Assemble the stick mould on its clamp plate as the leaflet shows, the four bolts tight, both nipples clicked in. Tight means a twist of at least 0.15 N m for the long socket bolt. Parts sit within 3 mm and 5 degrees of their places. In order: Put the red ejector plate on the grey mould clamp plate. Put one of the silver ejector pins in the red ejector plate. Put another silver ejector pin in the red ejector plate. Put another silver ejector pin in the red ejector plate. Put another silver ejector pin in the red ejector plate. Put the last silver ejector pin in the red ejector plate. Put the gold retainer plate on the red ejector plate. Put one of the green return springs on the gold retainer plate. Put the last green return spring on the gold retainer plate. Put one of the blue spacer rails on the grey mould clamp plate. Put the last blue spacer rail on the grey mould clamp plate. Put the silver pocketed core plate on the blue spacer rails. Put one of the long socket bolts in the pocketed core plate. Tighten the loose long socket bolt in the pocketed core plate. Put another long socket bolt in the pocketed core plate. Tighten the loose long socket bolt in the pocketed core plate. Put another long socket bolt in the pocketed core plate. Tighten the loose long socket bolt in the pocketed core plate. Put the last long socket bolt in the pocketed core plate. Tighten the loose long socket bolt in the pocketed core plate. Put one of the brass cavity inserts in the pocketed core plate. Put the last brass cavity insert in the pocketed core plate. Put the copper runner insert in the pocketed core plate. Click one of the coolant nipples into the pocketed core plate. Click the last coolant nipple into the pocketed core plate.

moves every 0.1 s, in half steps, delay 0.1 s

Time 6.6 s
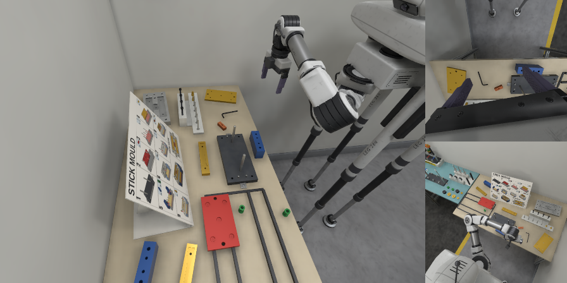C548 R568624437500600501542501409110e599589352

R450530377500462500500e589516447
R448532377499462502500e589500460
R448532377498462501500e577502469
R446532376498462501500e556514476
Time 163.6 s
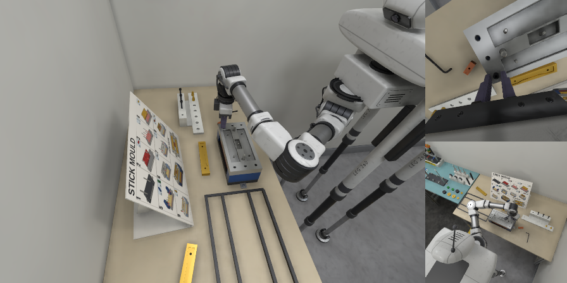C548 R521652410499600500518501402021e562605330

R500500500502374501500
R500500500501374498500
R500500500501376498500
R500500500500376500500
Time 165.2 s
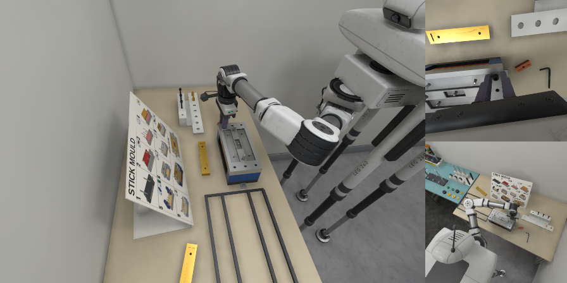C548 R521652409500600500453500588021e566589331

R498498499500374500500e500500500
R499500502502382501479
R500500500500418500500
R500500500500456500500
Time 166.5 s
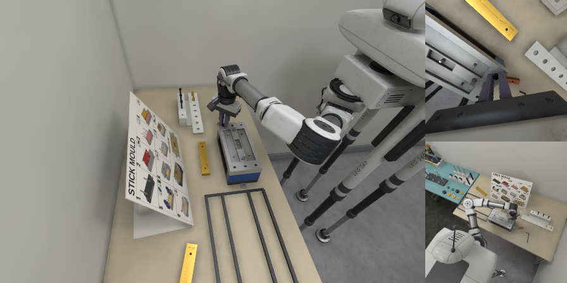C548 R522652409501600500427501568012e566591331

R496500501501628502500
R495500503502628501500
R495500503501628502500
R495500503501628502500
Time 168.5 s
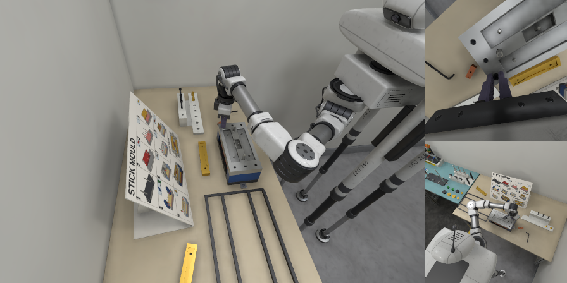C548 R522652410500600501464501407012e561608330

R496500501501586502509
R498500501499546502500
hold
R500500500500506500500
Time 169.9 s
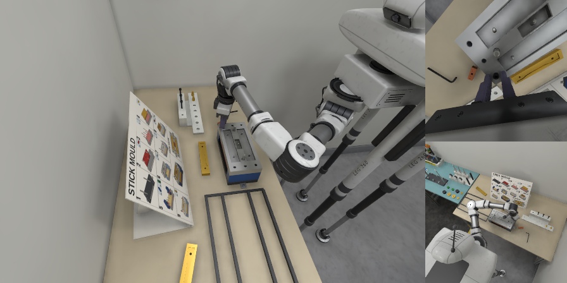C548 R522652410499600501495501400021e562605329

R500500500501376498500
R500500500501376498500
R499500502500376500500
R500500500500376500500
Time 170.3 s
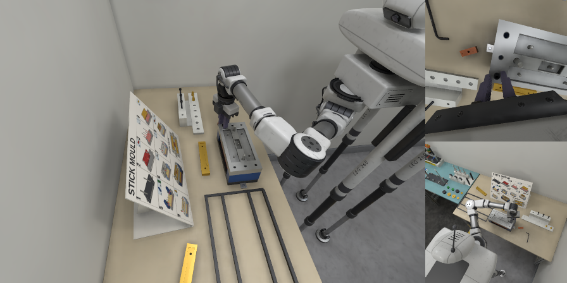C548 R521653410499600500572501431021e563599330

R500498500502376501500
R500500500502374501500
R500500500500376500500
R500500500500376500500e507472506
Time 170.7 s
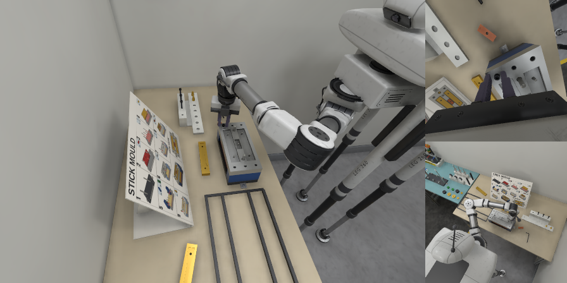C548 R521652410499600500600501510021e565591331

R500500500502376501500e504492501
R500500500502376501500
R500498500502376501500e500504500
R500498500500376500500e500500500
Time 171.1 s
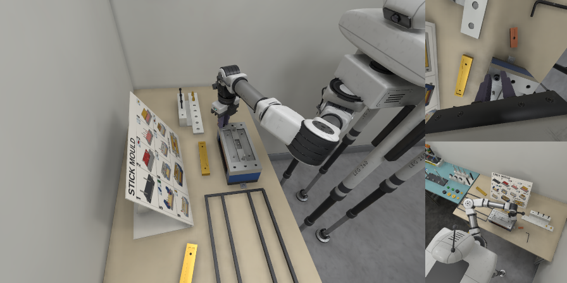C548 R521652409499600500558501582021e566589331

R500500500501376498500e496510499
R500502500501374498500e500498500
R500502500500374500500e502494501
R500500500500376500500e500502500
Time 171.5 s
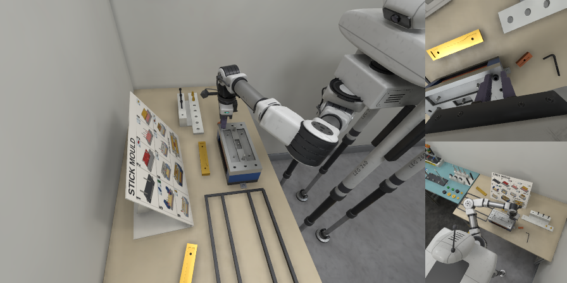C548 R521653409500600500475500597021e566590331

R500498500500376500500e500500500
R500500500500376500500e499506498
R500500500500382500479e500500500
R499502502500418500500
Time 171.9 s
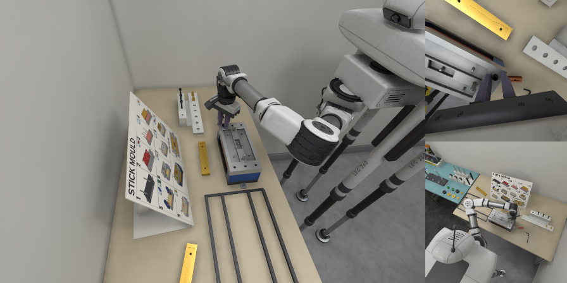C548 R521652409500600500411500546021e566590331

R500500500500458500500
R500500500500486500500
hold
hold
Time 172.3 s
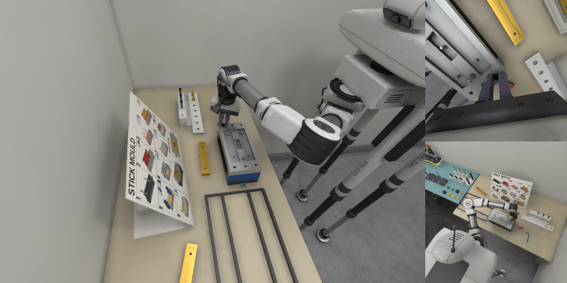C548 R522653409501600500404501528012e566589331

hold
hold
R496500501499548502500
R496500501499598502500
R496500501502626501500e488546493
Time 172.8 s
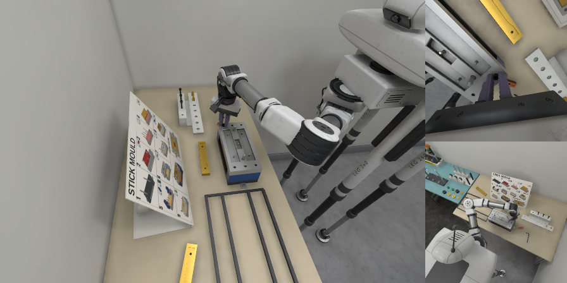C548 R522653409500600499417501555012e566591331

R496500501502628501500
R496500501501628502500
R496500501501630502500
R496500501501630502500
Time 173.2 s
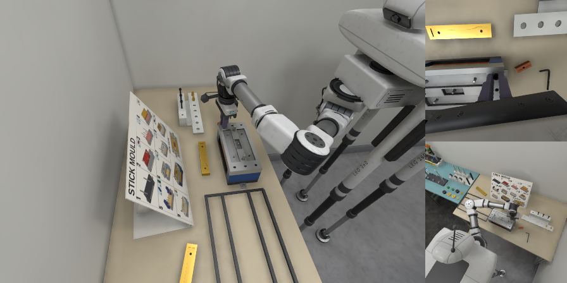C548 R522653409500600499489501599012e564599330

R496500501499630502500
R496500501501628502500e489540501
R495500503501628502500
R495500503501628502500
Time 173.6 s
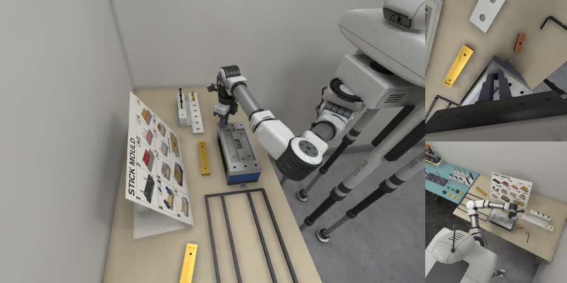C548 R521653409500600499569501572012e562606329

R495500503499630502500
R495500503499630502500e499494502
R495500503502630501500
R495500503502628501500
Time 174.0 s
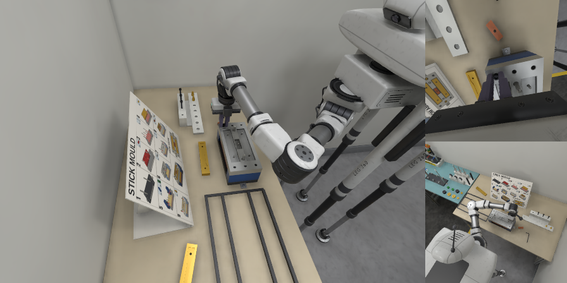C548 R521653410499600500600501493012e561607329

R495500503502628501500e500500500
R495500503501628502500e501486502
R497500503501630502500
R495500503499630502500
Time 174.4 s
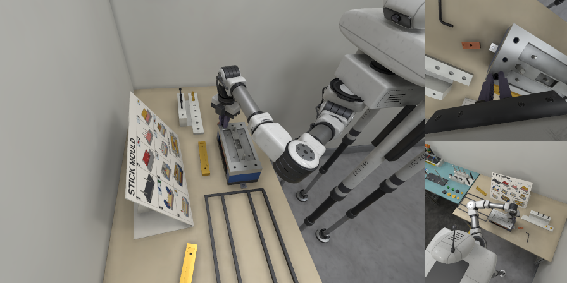C548 R522653410500600500559500419012e561608329

R495500503499630502500e500496500
R495500503501628502500e502490501
R498500501502626501500
R499500502500608500500
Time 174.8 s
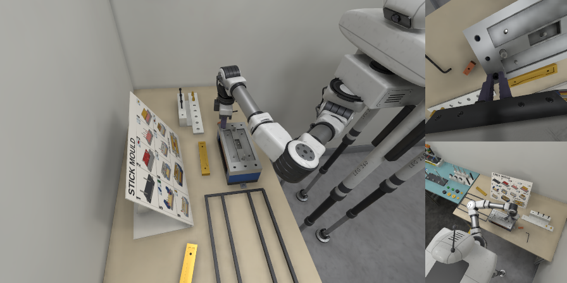C548 R522653410500600501476501403012e561608329

R499500502500586500500
R500500500499564502500
R500500500500548500515
R500500500500534500509
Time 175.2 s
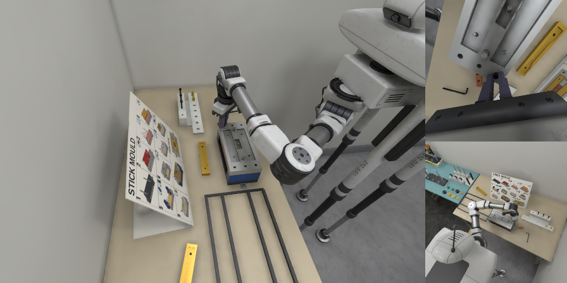C548 R522653410500600501434500425012e561611330

R500500500500522500500
hold
R500500500500504500500
hold
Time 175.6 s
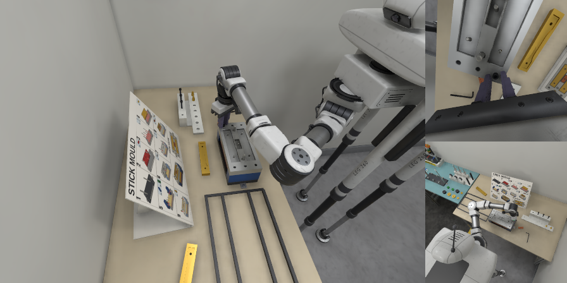C548 R522653410500600501427501432021e561611330

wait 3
R500488500500498500500
R498474501500490500500
R487466511500468500500
R476468520500442500512e486452523
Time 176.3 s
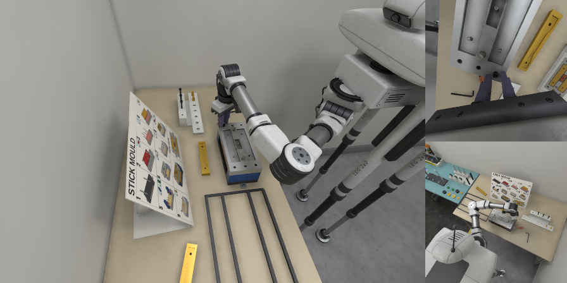C548 R521650410500600501430501429021e560609331

R465474530500424500500e479446534
R458480534500416500500e475450539
R452486539500414500500
R448488540500414500500
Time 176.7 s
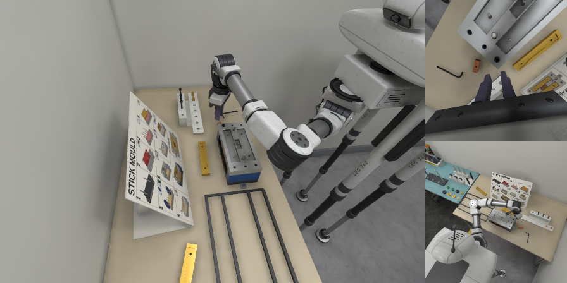C548 R514645416500600501475501403029e555599338

R448490540500414500500
R448492540502414501500
R450494540502412501500
R452496541500412500500
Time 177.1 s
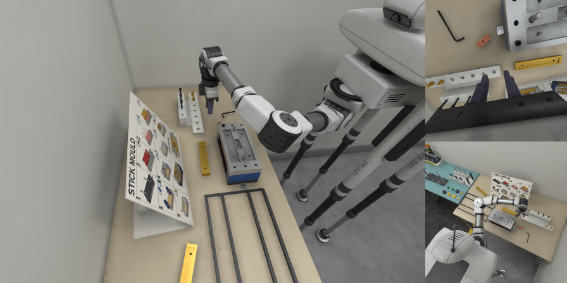C548 R503643425500600501534501406033e549594348

R450496540499414502500
R449496542499414502500
R450494540501414502500
R450494539502414501500
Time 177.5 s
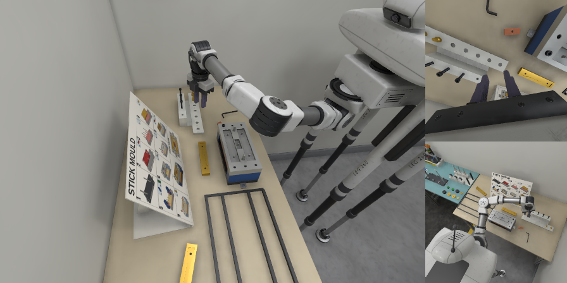C548 R493642433499600500581500442033e544590360

R450496539500414500500
R450498539500414500500
R452500541499414502500
R452502541501414502500
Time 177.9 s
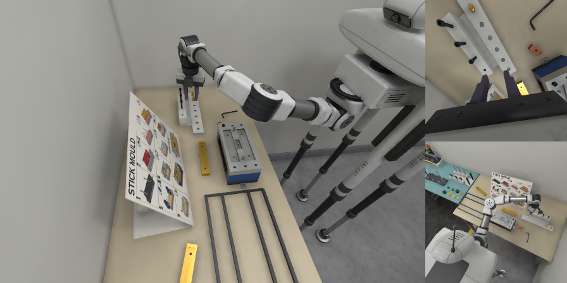C548 R483641441500600500600500498033e540589372

R452504541502418501500
R453510537500424500500
R466522526500438500500
R483530516499456502500
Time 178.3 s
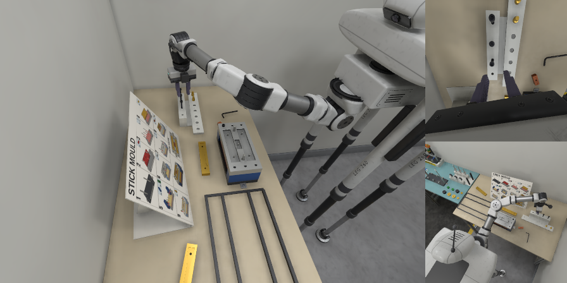C548 R474642448500600500586500551033e536591384

R495528505499476502500
R498520501
R498514499
R501508498
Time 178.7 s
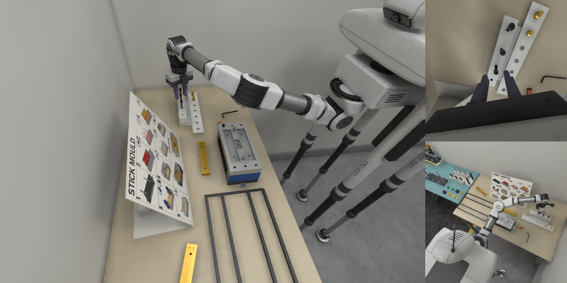C548 R472648449499600499577501563033e536592385

hold
hold
hold
hold
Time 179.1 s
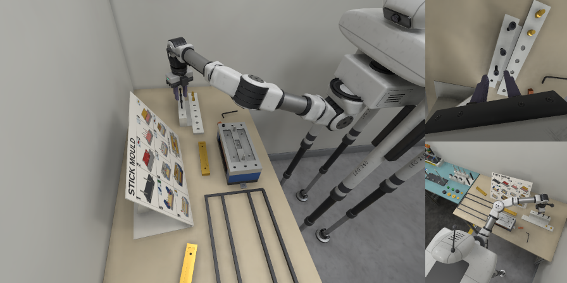C548 R472648449499600500578501563033e536592384

R500512500
R501522498501502498500
R501526498
R499522498500500500467
R500514500
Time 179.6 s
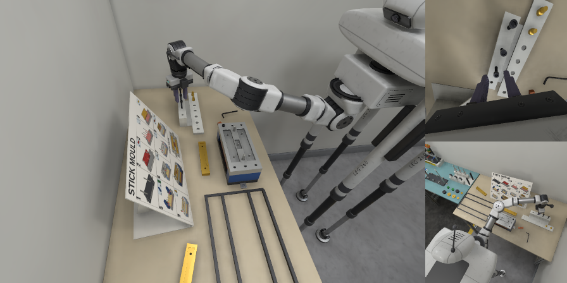C548 R472652449500600500578500562033e535594384

R500508500
hold
hold
hold
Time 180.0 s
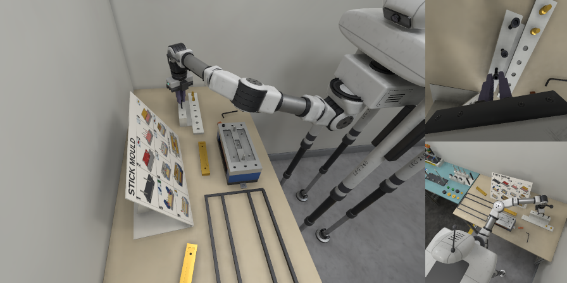C548 R472653449500600500578501563012e535595383

hold
hold
R500490500
R502474501
R500450500
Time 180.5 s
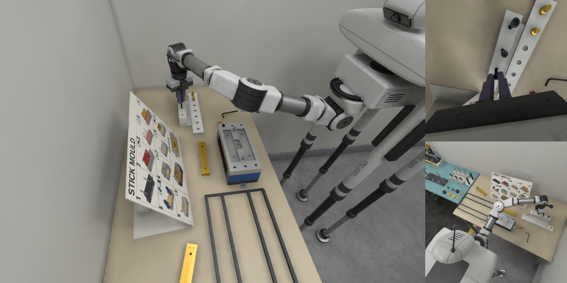C548 R472652449500600499578501563011e536594384

R500436500
R501434498
R501444498
R500464500
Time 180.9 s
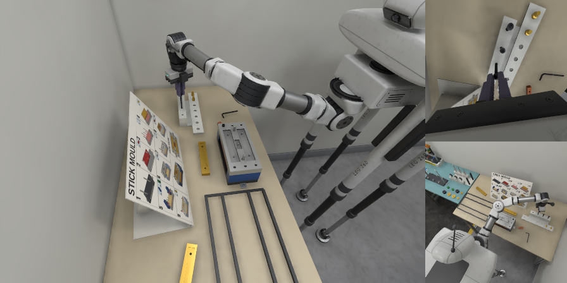C548 R472640449500600500578501563011e537589385

hold
hold
hold
hold
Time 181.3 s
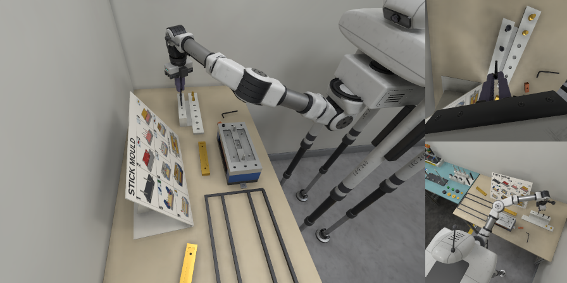C548 R472637449500600500578501563011e537588386

R505488495500490500500
R512478487500478500500
R533468463500458500500
R553468440501442498500e530474417
R569474421501428498500e533492393
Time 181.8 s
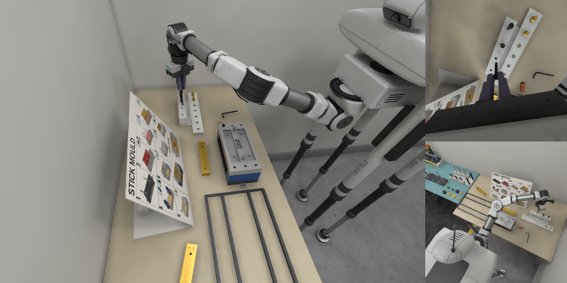C548 R477633444499600499564501577011e541583377

R573482414501420498500e541498387
R575488412501418498500e544504390
R577488413501418498500e554498397
R581490412501418498500e560500400
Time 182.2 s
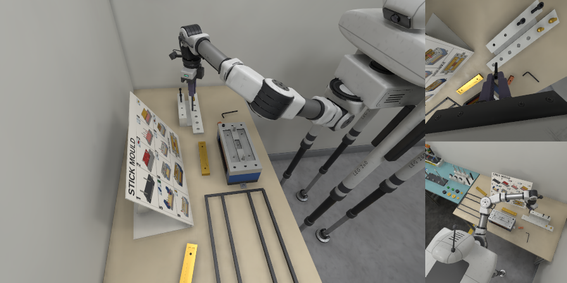C548 R491629427500600500515500599011e549583355

R582490410501418498500e567504402
R584488409501418498500e576496409
R584488409499418498500e587490415
R580486408499418498500e587500422
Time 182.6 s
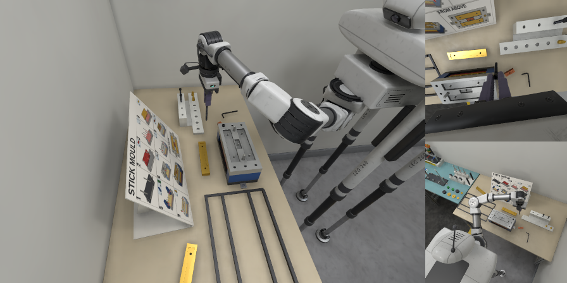C548 R508627409500600501460499592011e565582336

R577484407501418498500e592502427
R577484407501416498500e604492435
R579482407501416498500
R580484410501418498500
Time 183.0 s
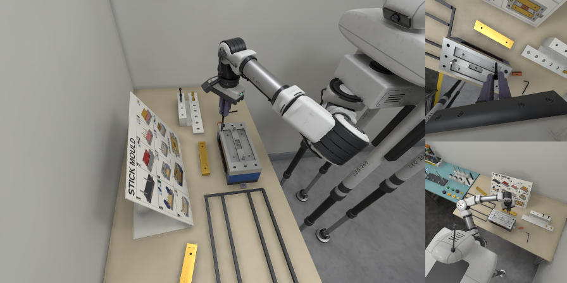C548 R523624391500600501417499555011e585581322

R578484409501418498500e614508454
R576488409499418498500e612516460
R574490410501420498500e617510471
R569496419501428498500e618496486
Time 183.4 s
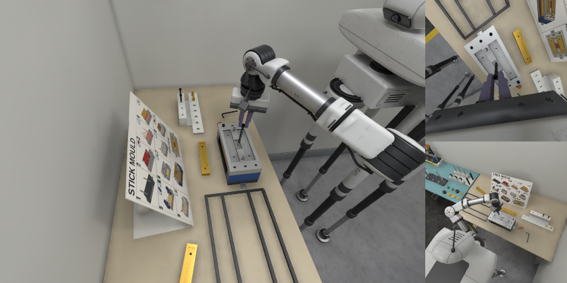C548 R539622373500600501400500502011e609582315

R560506431501438498500e603500492
R542522451499452498500e573504497
R525532469498468499500
R510532486500484500500
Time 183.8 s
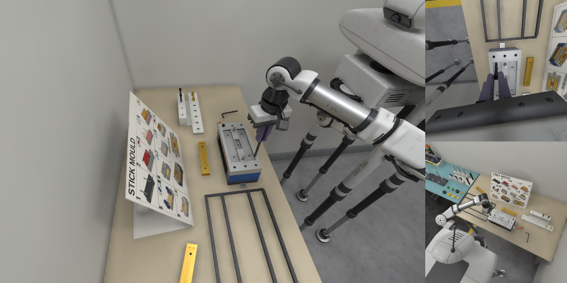C548 R550624361500600501407500463011e625582313

R503524495
R500514500
hold
R498502499
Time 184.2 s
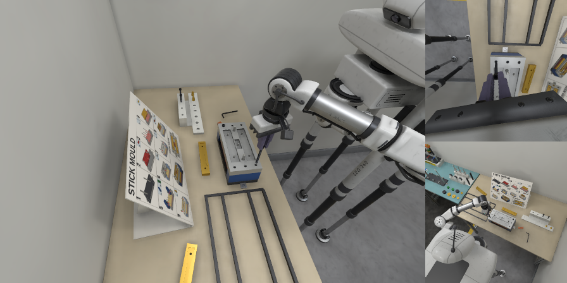C548 R550628360500600501409500459011e626584313

hold
hold
hold
R502508501
R502516501498498499500
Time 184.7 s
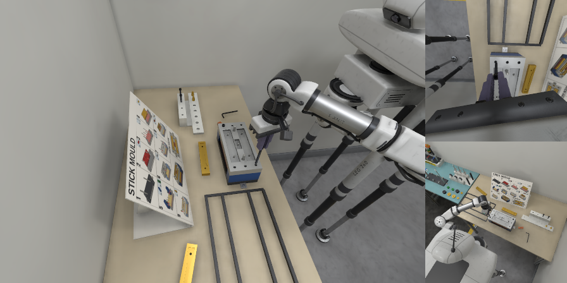C548 R550628359500600501409500460011e626584313

R500522500
R498522499
hold
R500506500
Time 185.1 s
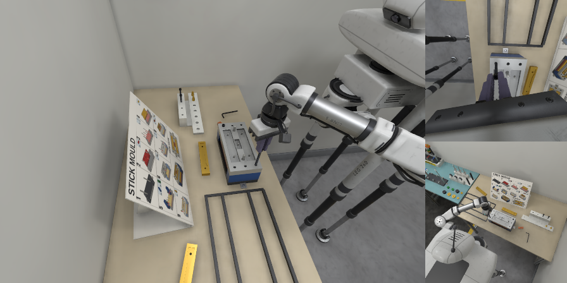C548 R550633359500600500409500459011e626585313

hold
hold
R500510500
R500526500
R500552500
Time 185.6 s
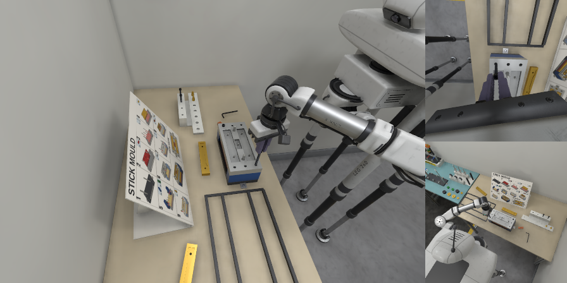C548 R550634359500600500409500459011e626585312

R500570500
R499574502e493534488
R499564502
R499544502
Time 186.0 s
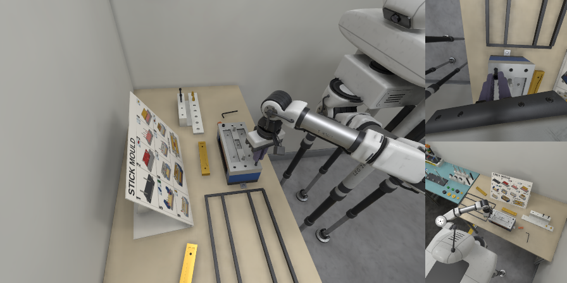C548 R550647360500600500409501459011e625591310

R500526500500508500500
R498510499500550500500
R498510499500596500500
R496508499500622500500
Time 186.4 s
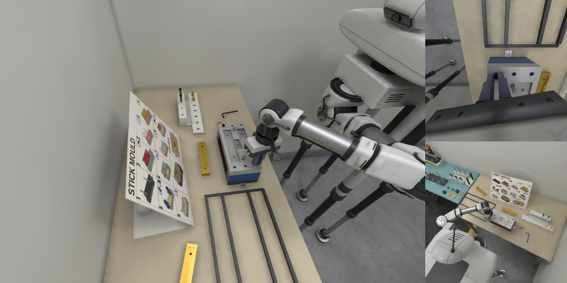C548 R550651360501600500402501478011e624595309

R496508499500628500500e487558486
R496508499499630502500
R494508498499630502500
R494508498499630502500e493532496
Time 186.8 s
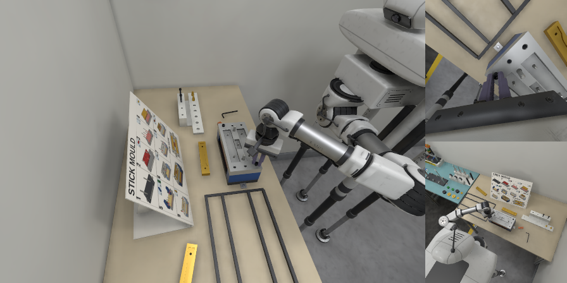C548 R550651359500600499421501561011e622605307

R494508498499630502500e501514498
R494508498499630502500e501516498
R494508500499630502500e500506500
R494508500500630500500e498504499
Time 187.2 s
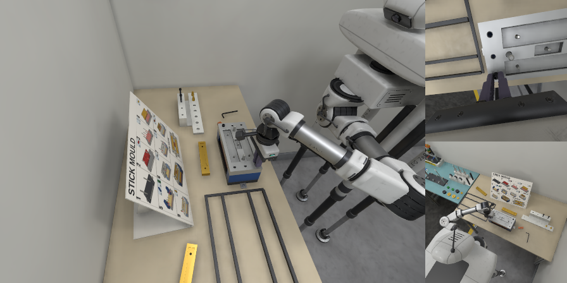C548 R550651359500600499497501600011e622607306

R494508500502630501500e499516498
R494508500501630502500e499506502
R493508502501630502500e500506500
R493508502499630502500e498504499
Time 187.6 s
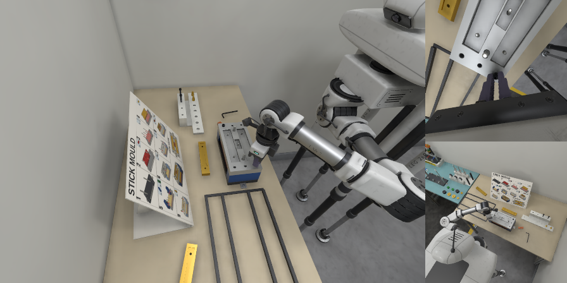C548 R550651359499600500576501565011e622607306

R493508502499630502500e498504499
R493508502501630502500e498510499
R495508503502630501500e502494501
R495508503502632501500e496510499
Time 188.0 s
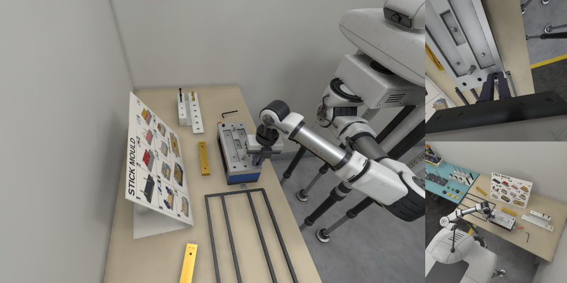C548 R550651360499600501598501483011e622607306

R497508503499632502500e498500501
R497506503499630502500e498504499
R497506503500630500500e499504498
R498506501500630500500e500498500
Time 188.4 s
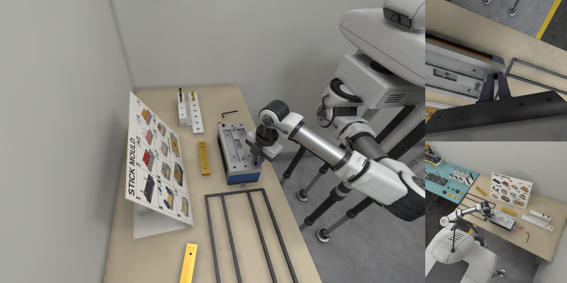C548 R550651360499600501549501413011e621607306

R498506501502624501514
R498506501500586500510
R498506501500546500500
hold
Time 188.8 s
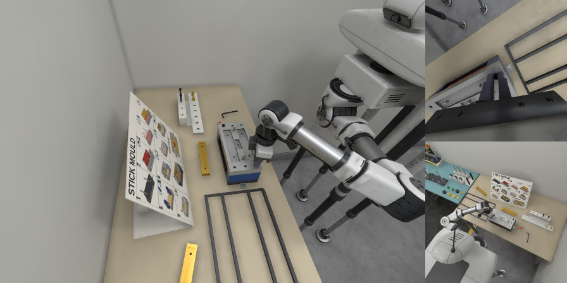C548 R550651360500600501480501402011e621609306

hold
hold
hold
hold
